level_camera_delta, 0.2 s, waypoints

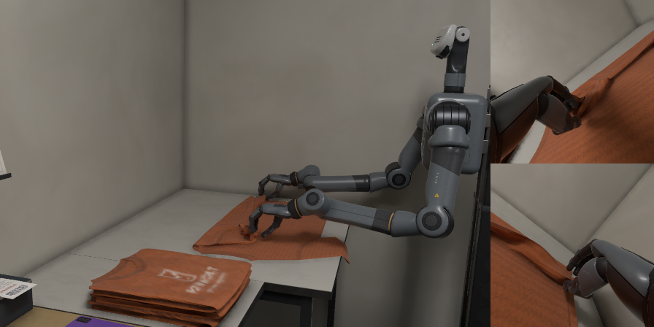R 99 514 2041, -54 83 17, -79 -56 24, 20, tips 17 29 124, 25 65 125, 6 65 124, -14 65 121. L 63 508 1534, -45 88 15, 84 48 -26, 18, tips 17 -29 124, 25 -64 125, 6 -64 125, -14 -64 121. Base. Camera 550, 0 18 98, 100 -3 0

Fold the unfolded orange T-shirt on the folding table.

R500500500500500500512t500493500i501507500m500507500r499507500 L500498500500500500513t500508500i501493500m500492500r499492500 B500500500
